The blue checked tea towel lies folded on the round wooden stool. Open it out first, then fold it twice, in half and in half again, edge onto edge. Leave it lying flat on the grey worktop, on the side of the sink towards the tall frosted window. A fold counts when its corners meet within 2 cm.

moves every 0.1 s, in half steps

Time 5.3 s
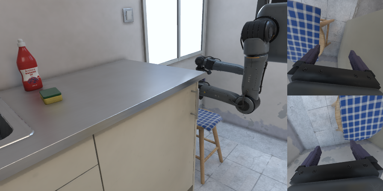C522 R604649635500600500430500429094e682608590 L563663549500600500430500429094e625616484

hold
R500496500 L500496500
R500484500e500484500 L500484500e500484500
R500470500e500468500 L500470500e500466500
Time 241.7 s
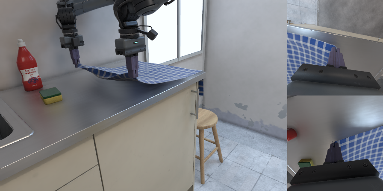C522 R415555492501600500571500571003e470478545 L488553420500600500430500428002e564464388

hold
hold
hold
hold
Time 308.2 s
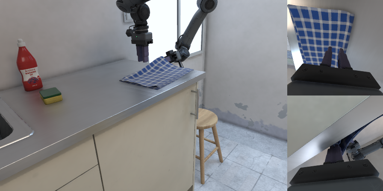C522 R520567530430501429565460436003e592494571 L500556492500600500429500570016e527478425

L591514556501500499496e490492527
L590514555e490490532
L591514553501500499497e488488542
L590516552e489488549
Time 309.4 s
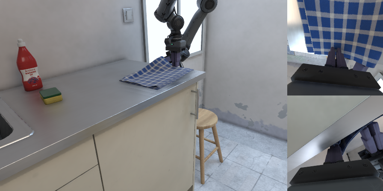C522 R520567530430501429565460436003e592494571 L540571516500600500428500570008e530479445

hold
hold
L503510500
L506518497
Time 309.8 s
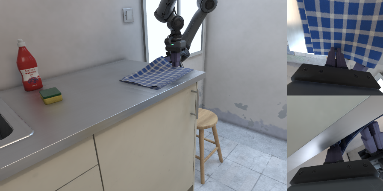C522 R520567530430501429565460436003e592494571 L540572515500600500428500570008e531479444

L510516493
L513508490
L517502486500500500497
L519502482
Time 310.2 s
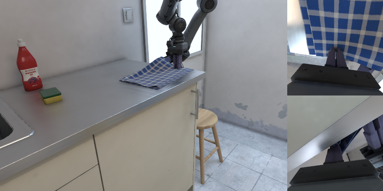C522 R520567530430501429565460436003e592494571 L542573514500600501428500570008e532480442

L519504482
L517502483499500501505
L517502483
L519502485499500499500
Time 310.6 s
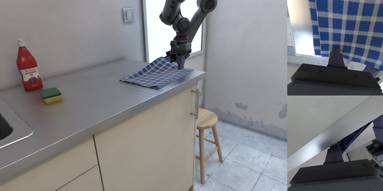C522 R520567530430501429565460436003e592494571 L546574510500600500428499570000e532482439

L511502489
hold
L500502500500500500497
hold
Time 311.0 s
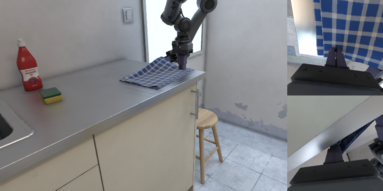C522 R520567530430501429565460436003e592494571 L547574509500600500428500570008e533482438

hold
L501502499500502500509
hold
hold
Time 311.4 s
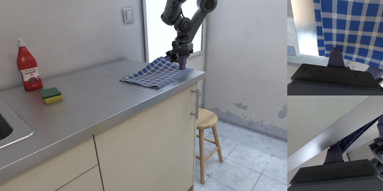C522 R520567530430501429565460436003e592494571 L547574509500600500429500570001e533482438

hold
hold
hold
R500502500500500500515
R500502500500500500509
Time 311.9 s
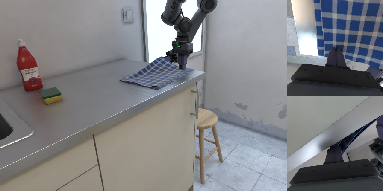C522 R520568530430501429565460436003e592494571 L547574509500600500429500570007e533482438

hold
hold
hold
hold
